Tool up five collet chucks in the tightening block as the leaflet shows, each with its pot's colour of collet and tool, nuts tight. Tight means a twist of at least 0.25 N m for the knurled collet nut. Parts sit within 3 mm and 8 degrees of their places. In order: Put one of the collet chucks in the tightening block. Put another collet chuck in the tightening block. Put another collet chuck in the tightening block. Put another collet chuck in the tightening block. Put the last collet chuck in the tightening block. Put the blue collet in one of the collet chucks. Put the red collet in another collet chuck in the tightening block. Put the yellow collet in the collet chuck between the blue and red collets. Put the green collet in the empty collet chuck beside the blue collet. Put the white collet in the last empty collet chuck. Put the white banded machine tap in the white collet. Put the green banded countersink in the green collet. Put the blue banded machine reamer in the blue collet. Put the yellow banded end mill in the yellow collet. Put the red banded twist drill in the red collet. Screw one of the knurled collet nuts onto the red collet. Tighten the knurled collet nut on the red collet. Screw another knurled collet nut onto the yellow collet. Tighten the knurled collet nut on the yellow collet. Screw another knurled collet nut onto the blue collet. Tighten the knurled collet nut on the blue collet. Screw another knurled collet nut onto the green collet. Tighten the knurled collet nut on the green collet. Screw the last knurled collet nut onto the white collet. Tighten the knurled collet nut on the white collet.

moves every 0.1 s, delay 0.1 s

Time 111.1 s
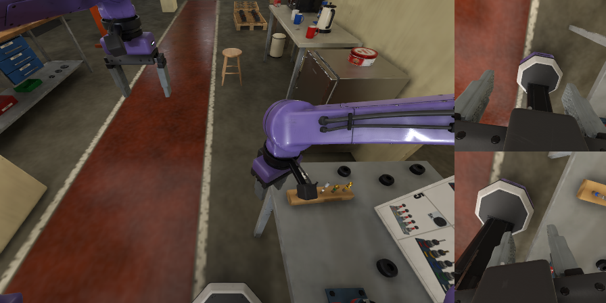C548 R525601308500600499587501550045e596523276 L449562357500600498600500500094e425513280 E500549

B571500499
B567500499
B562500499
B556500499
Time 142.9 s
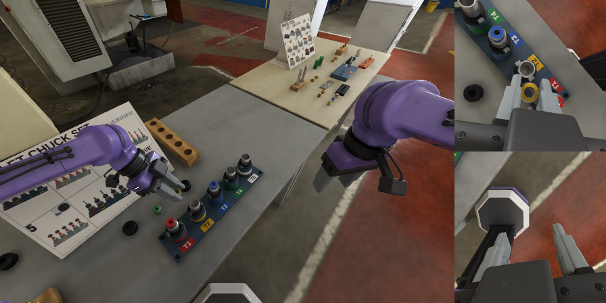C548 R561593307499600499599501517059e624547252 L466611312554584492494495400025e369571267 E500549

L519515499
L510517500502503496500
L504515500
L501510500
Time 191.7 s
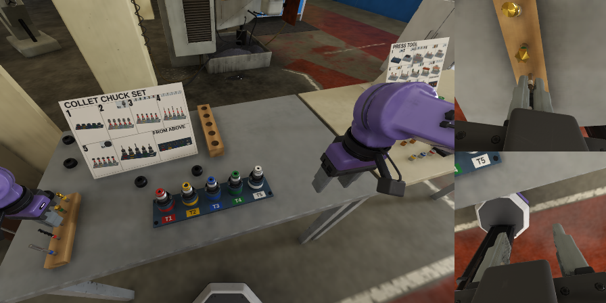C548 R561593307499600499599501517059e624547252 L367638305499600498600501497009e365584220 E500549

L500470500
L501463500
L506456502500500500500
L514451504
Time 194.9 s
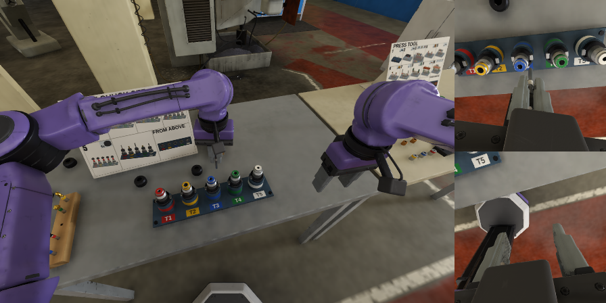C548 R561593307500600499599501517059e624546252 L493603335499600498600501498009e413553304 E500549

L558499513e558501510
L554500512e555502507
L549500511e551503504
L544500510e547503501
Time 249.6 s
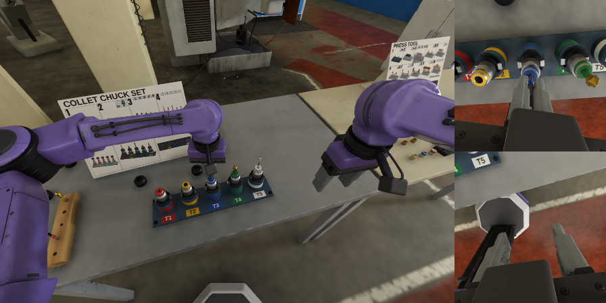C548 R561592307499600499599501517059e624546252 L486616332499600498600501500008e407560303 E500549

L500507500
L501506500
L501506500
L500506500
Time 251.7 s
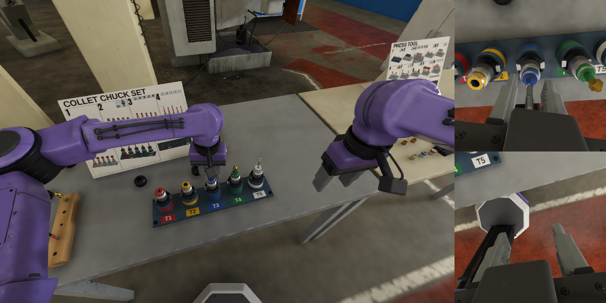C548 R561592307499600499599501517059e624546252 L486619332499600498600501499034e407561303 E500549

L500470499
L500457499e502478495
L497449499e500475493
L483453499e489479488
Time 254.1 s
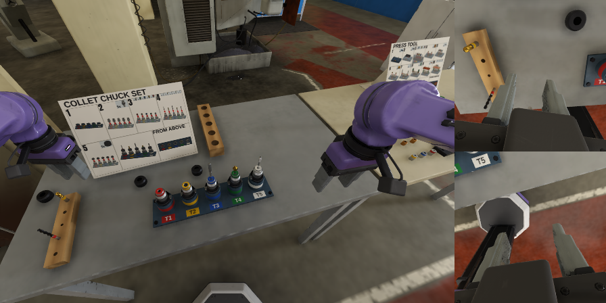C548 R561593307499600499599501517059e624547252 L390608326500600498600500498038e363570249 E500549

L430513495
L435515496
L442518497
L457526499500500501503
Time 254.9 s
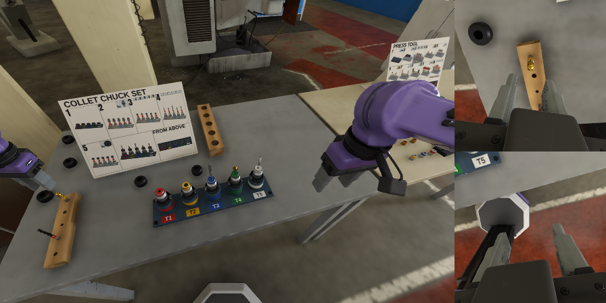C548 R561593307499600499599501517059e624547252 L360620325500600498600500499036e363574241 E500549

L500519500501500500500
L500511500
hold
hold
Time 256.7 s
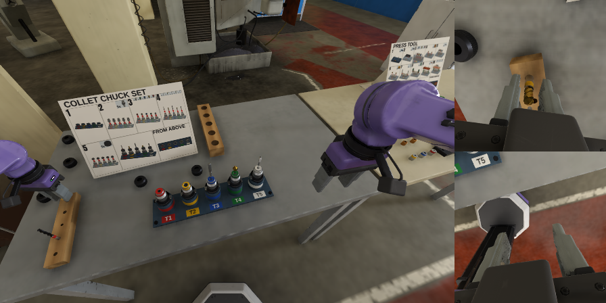C548 R561593307499600499599501517059e624547252 L360640326499600498600501498028e363575242 E500549

hold
hold
L501500500500500500472
hold
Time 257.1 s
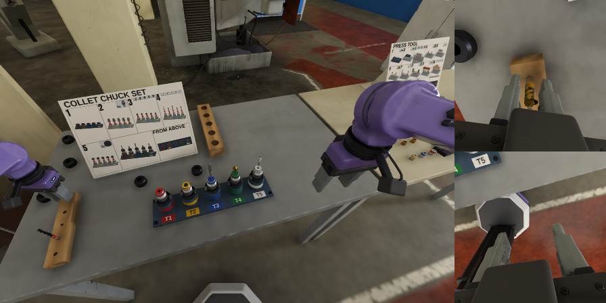C548 R561593307499600499599501517059e624547252 L360641326499600498600501499028e363575242 E500549

hold
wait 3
L500496500
L500491500
L499484500
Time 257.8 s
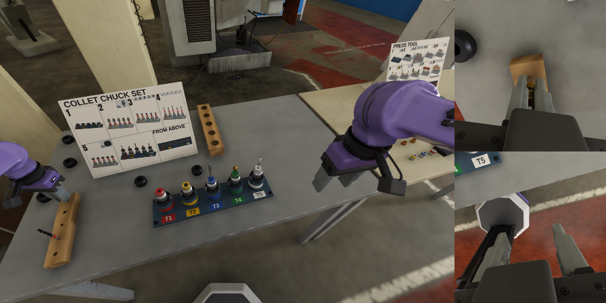C548 R561593307499600499599501517059e624547252 L360641326499600498600501498011e363575242 E500549

L499478500
L500470500
L501463500
L504456500
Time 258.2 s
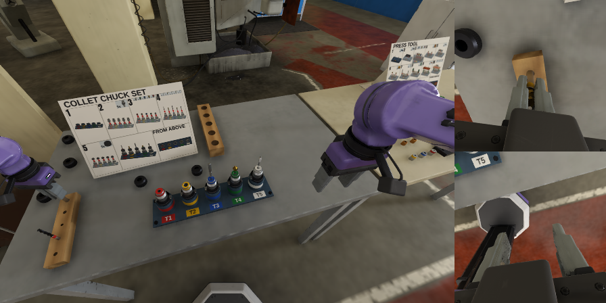C548 R561593307499600499599501517059e624547252 L360635326499600498600501499011e363575242 E500549

L510452500
L522454500
L536458499
L548467498
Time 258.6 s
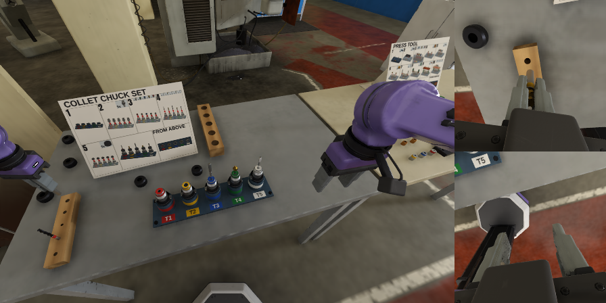C548 R561593307499600499599501517059e624546252 L362621326499600499600501499011e363574242 E500549

L556474497
L561479497
L563482497
L563484497
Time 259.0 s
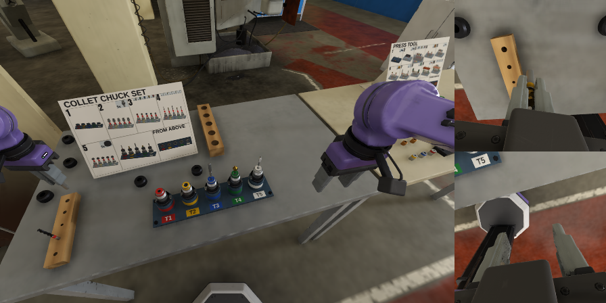C548 R561593307499600499599501517059e624546252 L378612325499600499600501499011e363573243 E500549

L564486496
L564487497
L565489498e504492527
L565491500
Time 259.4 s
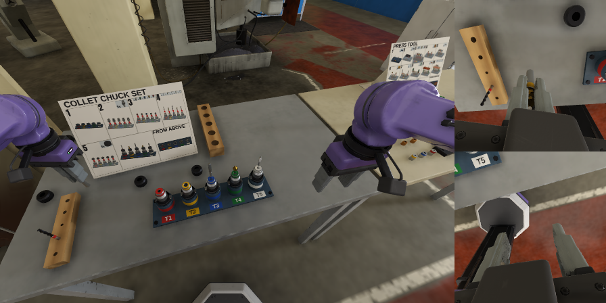C548 R561593307499600499599501517059e624546252 L397607324499600498600501499011e364570248 E500549

L566494502
L567496503
L567497503e515486542
L567498503e518486544
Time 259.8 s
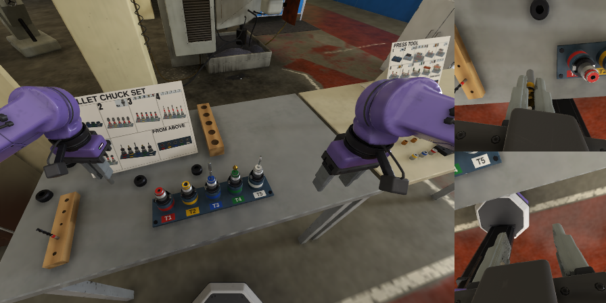C548 R561592307500600499599501517059e624546252 L417604324499600498600501499011e366566259 E500549

L567498503e522487545
L567500504
L564500505
L559500504
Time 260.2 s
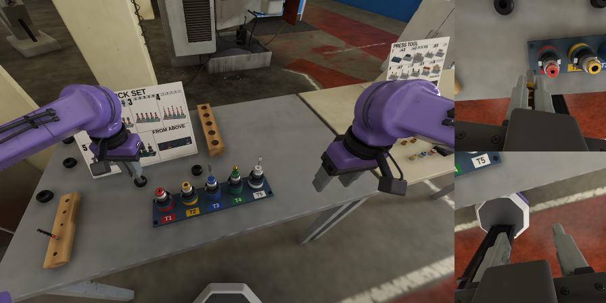C548 R561592307499600499599501517059e624546252 L437603325499600498600501499011e373562273 E500549

L554500504e529489536
L548500503e528492532
L544501503
L536506503
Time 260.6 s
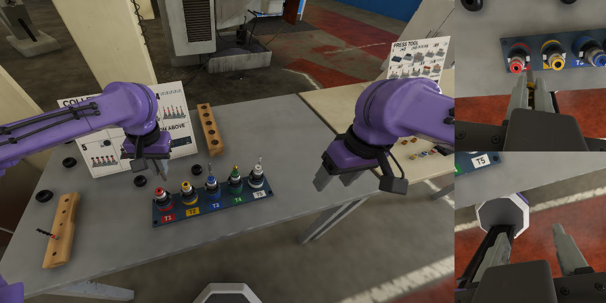C548 R561592307499600499599501517059e624546252 L453603325499600498600501498011e382557284 E500549

L529512502
L518516501
L509517500
L503515499
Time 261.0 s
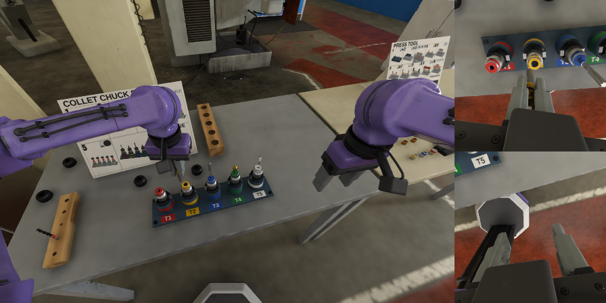C548 R561592307499600499599501517059e624546252 L464605326499600498600501498011e389556291 E500549

L500512499
L500508499
L500504500
hold
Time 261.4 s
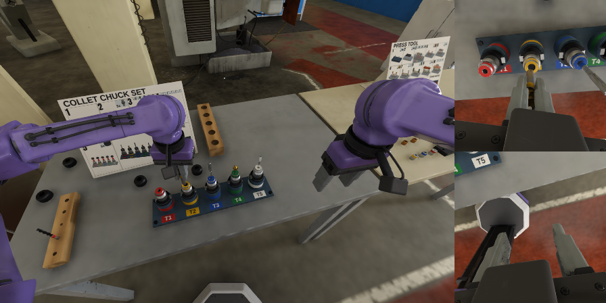C548 R561592307499600499599501517059e624546252 L466610326499600498600501499011e389558291 E500549

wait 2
L500501501
L501502501
L501504502
L501504502e500506502
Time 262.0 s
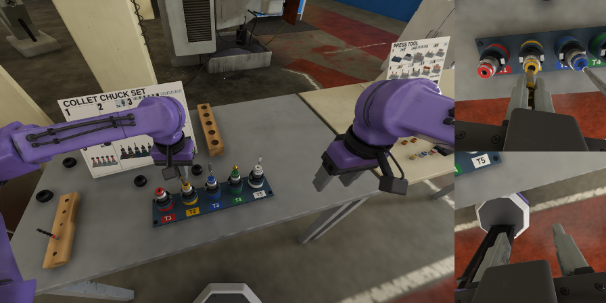C548 R561592307499600499599501517059e624546252 L466611326499600498600501499011e389558291 E500549

hold
hold
hold
hold
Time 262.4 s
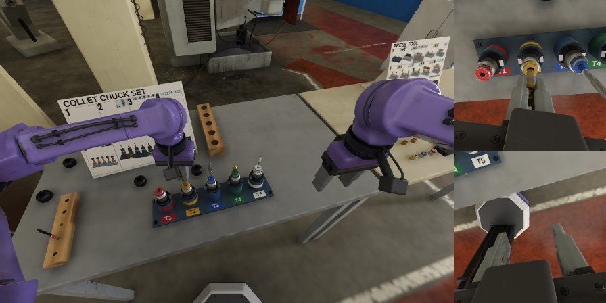C548 R561592307499600499599501517059e624546252 L466612326499600498600501498011e389560292 E500549

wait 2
L500500501501500500500
L500501501
L500502501
L500503500
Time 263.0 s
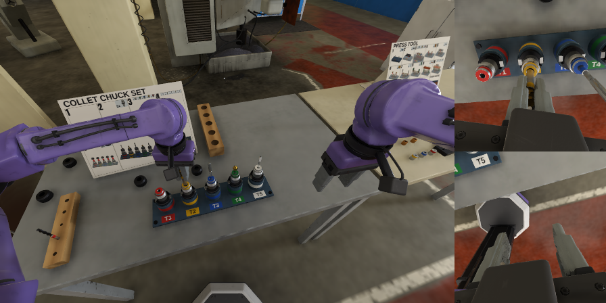C548 R561592307499600499599501517059e624546252 L466612327499600499600501499011e389560292 E500549

L500504499
L500505499
L500506499
L500506500
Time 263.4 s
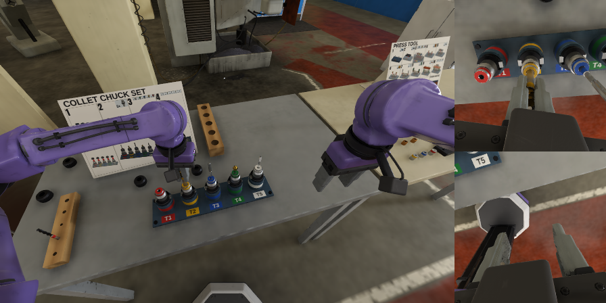C548 R561592307499600499599501517059e624546252 L466614327499600499600501499011e389560292 E500549

L500506501
L500506501
L500507501
L500507500
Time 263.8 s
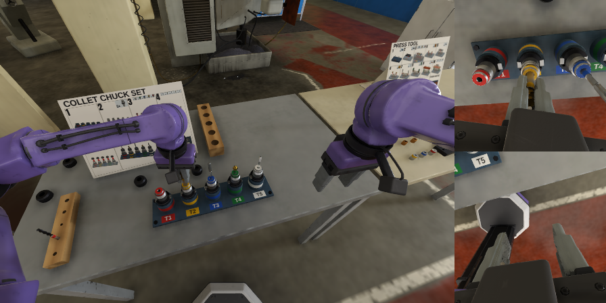C548 R561592307499600499599501517059e624546252 L466616327499600499600501499011e389561292 E500549

L500507500
L500506500
L499506500
L499506500
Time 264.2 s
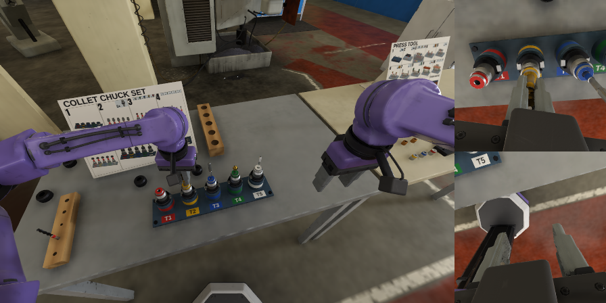C548 R561592307499600499599501517059e624546252 L466618327499600499600501498011e389562292 E500549

L499506500
L500506500
L500506500
L500506500
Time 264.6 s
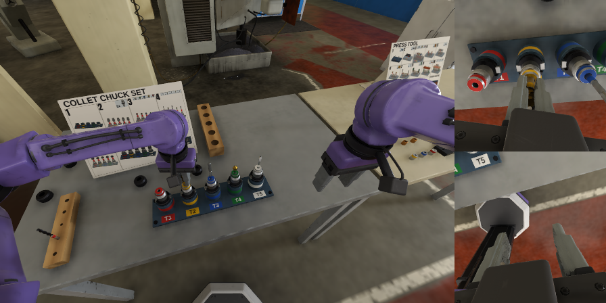C548 R561592307499600499599501517059e624546252 L466620327500600499600500499011e389563292 E500549

L499506500
L499506500
L499506501
hold
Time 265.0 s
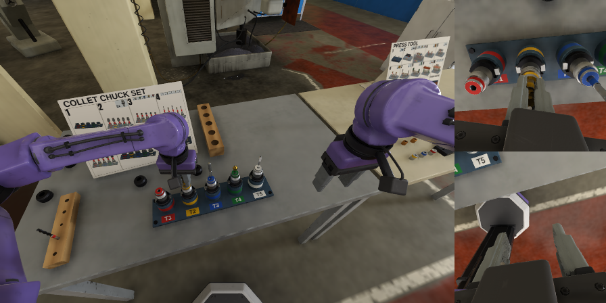C548 R561592307499600499599501517059e624546252 L466621327500600499600500499011e389564293 E500549

hold
hold
L499500501
hold
hold
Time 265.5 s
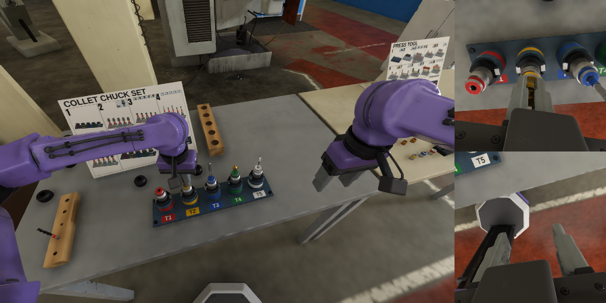C548 R561592307499600500599501517059e624546253 L466621327500600499600500499011e389564293 E500549

hold
hold
hold
L499501500500500500523
hold
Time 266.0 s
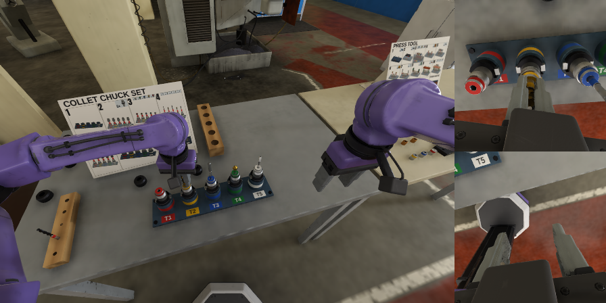C548 R561592307499600499599501517059e624546252 L466621327500600499600500499011e389564293 E500549

hold
hold
L501498500
L501494500
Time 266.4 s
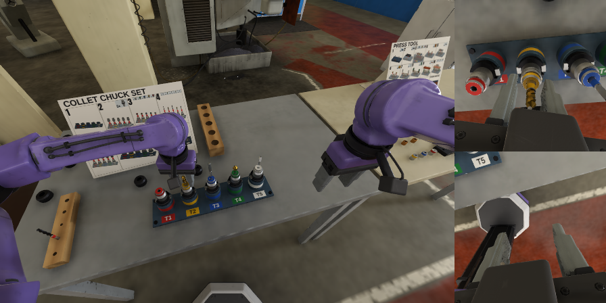C548 R561592307499600499599501517059e624546252 L466621327500600499600500499034e389564292 E500549

L500487500
L500477499
L498468498
L492460498500500501500e497482492
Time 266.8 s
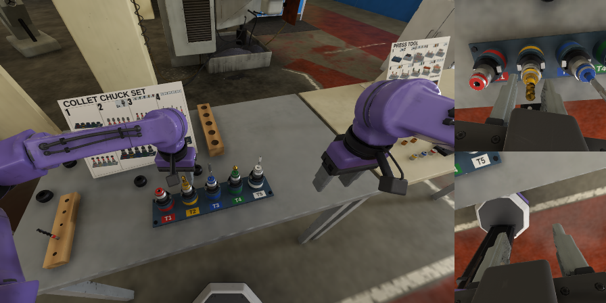C548 R561592307499600499599501517059e624546252 L466617327500600499600500499034e389562292 E500549

L481460497e490484486
L465470495e478494476
L449483492e467503465
L437494490e462511456
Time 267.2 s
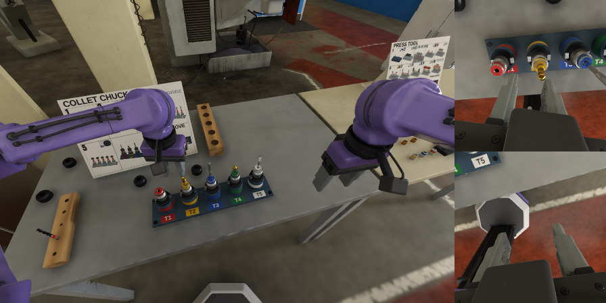C548 R561592307499600499599501517059e623546252 L459606326499600499600501498034e386557288 E500549

L431498490e462515451
L430500490
L431502489
L432504486499501501500
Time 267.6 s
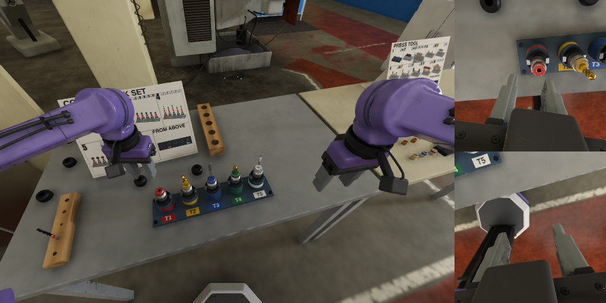C548 R561592307499600499599501517059e624546252 L439605324500600499600500498034e374561274 E500549

L433505483
L433505481
L433506478
L434506474
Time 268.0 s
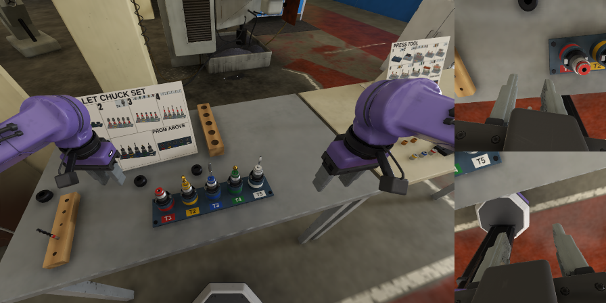C548 R561592307499600499599501517059e624546252 L418606319499600499600501498034e366566257 E500549

L436507470
L438508467e497522440
L439510464500500501505
L439510464
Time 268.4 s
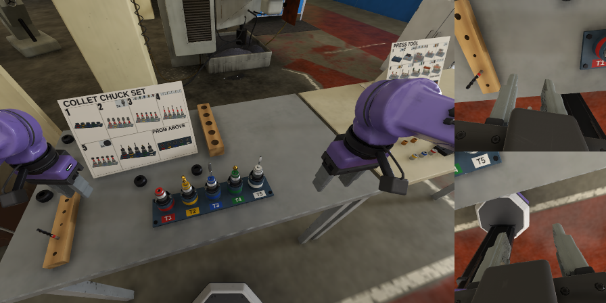C548 R561592307499600499599501517059e624546252 L399608311500600499600500497038e363574239 E500549

L440509465499500501497
L442509467
L447512470
L457519475
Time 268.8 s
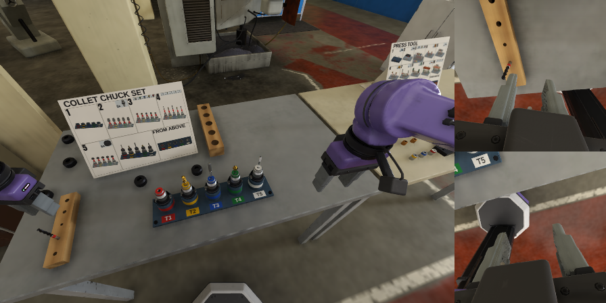C548 R561592307499600499599501517059e624546252 L380611301499600499600501497036e364580223 E500549

L469526482
L483530489
L493528495
L498523498
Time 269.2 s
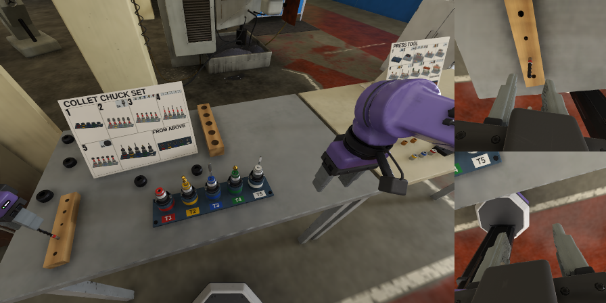C548 R561592307499600499599501517059e624546252 L371618295499600498600501497036e367585214 E500549

L500516499
hold
L501505500
L501502500
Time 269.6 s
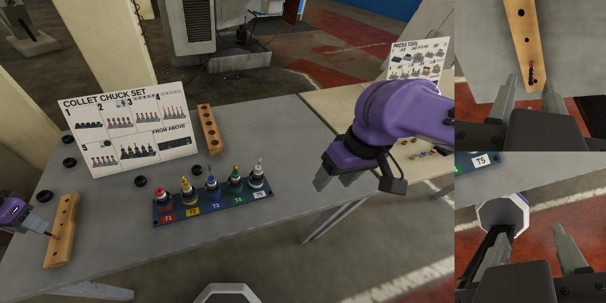C548 R561592307499600499599501517059e624546252 L371623295499600498600501497036e368588213 E500549

hold
L500500500
hold
L500501499500500500503
L500505499e502507499
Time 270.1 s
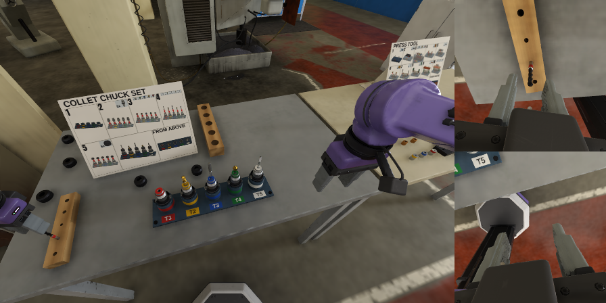C548 R561592307499600499599501517059e624546252 L371624295499600498600501497036e368588213 E500549

L500510499500500500495e503509498
L500516499e504510497
L500521500501500499500
L500524500501500499497
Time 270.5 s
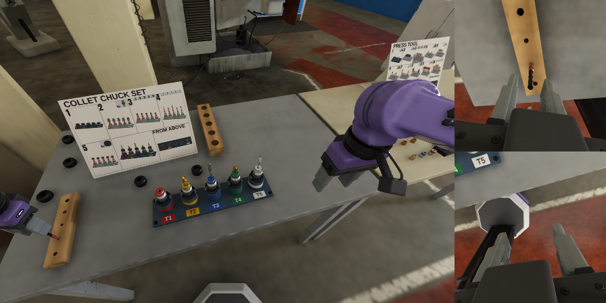C548 R561593307499600499599501517059e624547252 L371627295499600498600501498033e369590212 E500549

L500525499501500499495
L500524499
L500522499
L500517500
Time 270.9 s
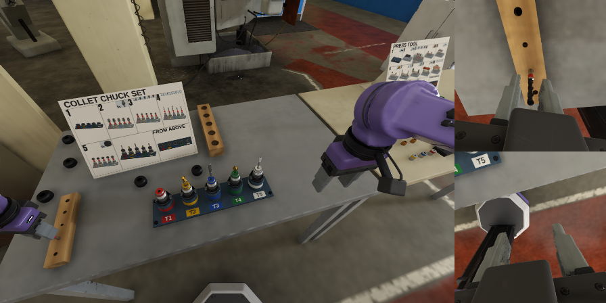C548 R561593307499600499599501517059e624547252 L371635295500600499600500497028e371593211 E500549

L500513501
hold
L500503501500500500503
L500501500
